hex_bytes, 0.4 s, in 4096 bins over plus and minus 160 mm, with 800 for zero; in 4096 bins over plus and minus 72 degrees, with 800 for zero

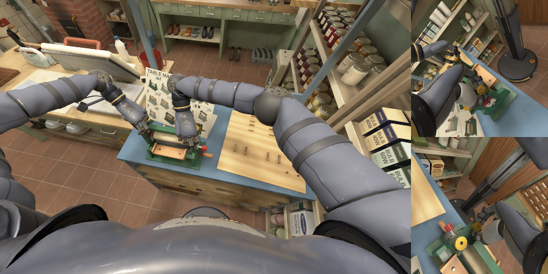R -55 527 312, 0 100 1, 22 0 -98, 21, tips 15 29 125, 24 65 125, 7 64 125, -10 40 66, -21 39 59. L -281 525 360, 0 100 0, -85 0 53, 21, tips 15 -30 124, 24 -64 125, 6 -67 125, -10 -40 66, -21 -39 59. Base. Camera 747, 0 85 52, 100 0 0

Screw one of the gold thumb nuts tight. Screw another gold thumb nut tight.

800800800800800800FC382697575B7E77527C37F07577AB8008037D87FD8027D9800800800800800800FC38256BC7777E18B07C27F38AB7BB8008007D88048017E1800800800
